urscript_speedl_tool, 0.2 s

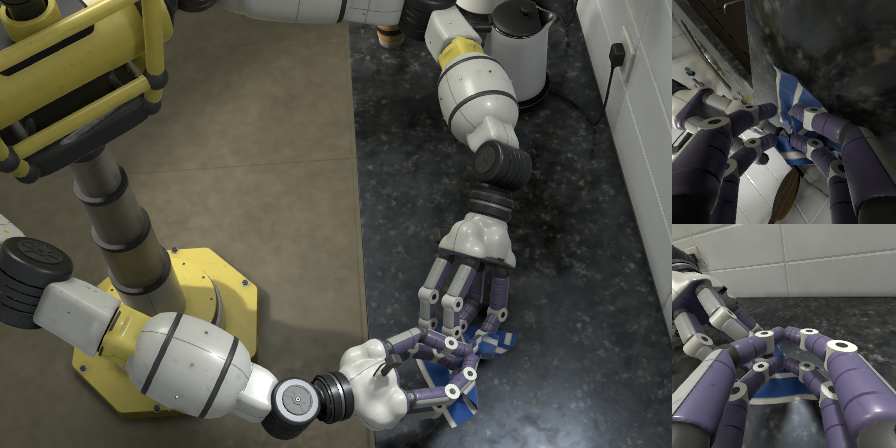R 119 1473 726, 86 34 38, 36 13 -92, 0, tips 30 -8 235, 29 10 235, -29 11 236, -29 -12 236. L 120 1509 798, -31 53 -79, 66 72 23, 22, tips 29 24 235, 29 -24 235, -29 -24 234, -29 24 234. Camera 2420, -6 81 58, 100 7 0

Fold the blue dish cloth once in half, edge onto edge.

speedl(in_tool([0.000, 0.000, 0.000, 0.00, 0.00, 0.00]), a=5) # right
rq_move(255) # right
set_thumb([0.000, 0.000, 0.000]) # right
set_index([0.000, 0.000, 0.000]) # right
set_middle([0.000, 0.000, 0.000]) # right
set_ring([0.000, 0.000, 0.000]) # right
speedl(in_tool([0.009, -0.005, -0.020, -0.01, -0.01, -0.15]), a=5) # left
rq_move(227) # left
set_thumb([0.000, 0.000, 0.000]) # left
set_index([0.000, 0.000, 0.000]) # left
set_middle([0.000, 0.000, 0.000]) # left
set_ring([0.000, 0.000, 0.000]) # left
